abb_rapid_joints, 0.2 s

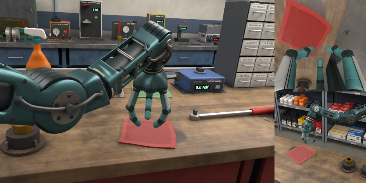R joints -32 60 56 24 -82 146, 584 365 987, 0 0 -100, -34 -94 0, 39, tips 0 -28 152, 24 14 152, -24 14 152. Torso joints 644. Camera 370 -221 1288, 27 90 -33, 96 -27 6
MoveAbsJ [-31.9,59.8,55.6,23.7,-82.4,145.7], vmax, fine, tool0;
g_MoveTo 38.8;
Set_thumb [0.0,-28.0,152.3];
Set_index [23.8,13.8,152.4];
Set_middle [-23.8,13.8,152.4];
Set_torso [643.7];

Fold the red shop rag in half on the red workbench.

MoveAbsJ [-31.9,59.3,54.9,23.8,-81.4,145.1], vmax, fine, tool0;
Set_thumb [0.0,-28.2,152.3];
Set_index [24.3,13.7,152.5];
Set_middle [-24.3,13.7,152.5];
